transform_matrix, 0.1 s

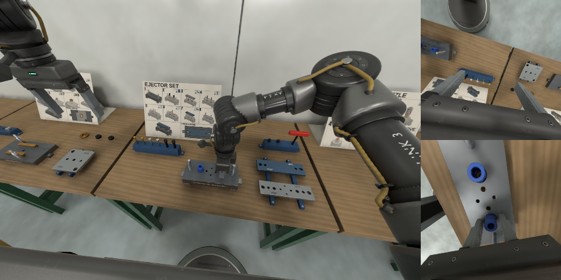R 446 -14 74, 0 0 -100, 100 -5 0, 36. L 419 395 361, 0 0 -100, 0 100 0, 110. Base. Camera 131 7 579, 69 6 -72, 9 -100 0
right matrix: 0.054 0.999 -0.003 0.446 0.999 -0.054 -0.004 -0.014 -0.004 -0.003 -1.000 0.074; gripper: 0.036
left matrix: -1.000 -0.001 0.000 0.419 -0.001 1.000 0.000 0.395 0.000 0.000 -1.000 0.361; gripper: 0.110
base: 0.000 0.000 0.000

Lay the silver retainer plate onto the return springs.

right matrix: 0.054 0.999 -0.003 0.447 0.999 -0.054 -0.003 -0.013 -0.003 -0.003 -1.000 0.076; gripper: 0.040
left matrix: -1.000 -0.001 0.000 0.419 -0.001 1.000 0.000 0.395 0.000 0.000 -1.000 0.362
